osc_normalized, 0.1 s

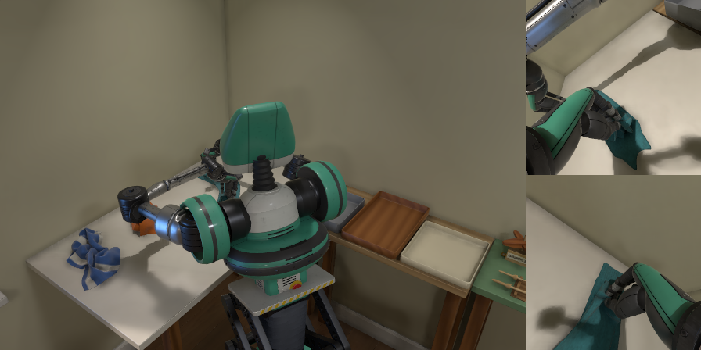R 743 -86 29, 4 2 -100, 94 33 4, 0, tips 16 34 124, 22 48 125, 7 48 124, -12 47 122, -28 49 109. L 499 -77 38, 0 0 -100, -58 82 0, 0, tips 14 -39 124, 22 -52 126, 1 -50 125, -12 -47 122, -28 -49 109. Base. Camera -921 565 1072, 75 -42 -51, -49 -87 0

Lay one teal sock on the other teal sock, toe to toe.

[0.002, 0.007, -0.002, -0.004, 0.012, 0.000, 1.00, 0.000, 0.000, 0.000, 0.000, 0.000, 0.000, 0.000, 0.000, 0.000, 0.000, 0.000, 0.000, 0.000, 0.000, 0.000, 0.019, 0.004, -0.027, 0.000, 0.000, 0.000, 1.00, 0.000, 0.000, 0.000, 0.000, 0.000, 0.000, 0.000, 0.000, 0.000, 0.000, 0.000, 0.000, 0.000, 0.000, 0.000, 0.000, 0.000, 0.000]
